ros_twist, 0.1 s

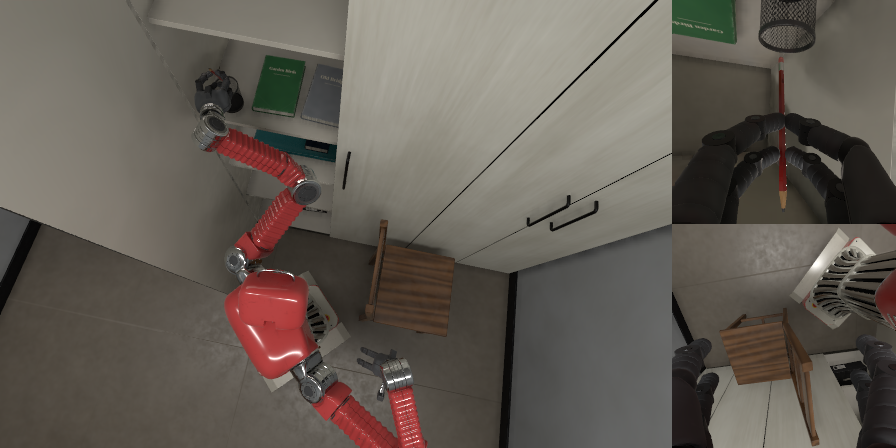R 260 -306 1126, 3 3 -100, -61 79 0, 126, tips 18 -74 147, 18 74 147, -18 74 147, -18 -74 147. L 276 652 1456, 42 85 -32, -90 44 -2, 0, tips 18 7 146, 18 -6 146, -18 -11 147, -18 9 147. Camera 152 -113 2365, 19 22 -96, 83 -55 4

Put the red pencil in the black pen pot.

right_twist: {linear: {x: 0.000, y: 0.000, z: 0.000}, angular: {x: 0.00, y: 0.00, z: 0.00}}
right_gripper: {position: 0.126}
right_thumb: {thumb_x: 0.000, thumb_y: 0.000, thumb_z: 0.000}
right_index: {index_x: 0.000, index_y: 0.000, index_z: 0.000}
right_middle: {middle_x: 0.000, middle_y: 0.000, middle_z: 0.000}
right_ring: {ring_x: 0.000, ring_y: 0.000, ring_z: 0.000}
left_twist: {linear: {x: 0.000, y: 0.007, z: -0.002}, angular: {x: 0.01, y: 0.05, z: 0.02}}
left_gripper: {position: 0.000}
left_thumb: {thumb_x: 0.000, thumb_y: 0.000, thumb_z: 0.000}
left_index: {index_x: 0.000, index_y: 0.000, index_z: 0.000}
left_middle: {middle_x: 0.000, middle_y: 0.000, middle_z: 0.000}
left_ring: {ring_x: 0.000, ring_y: 0.000, ring_z: 0.000}
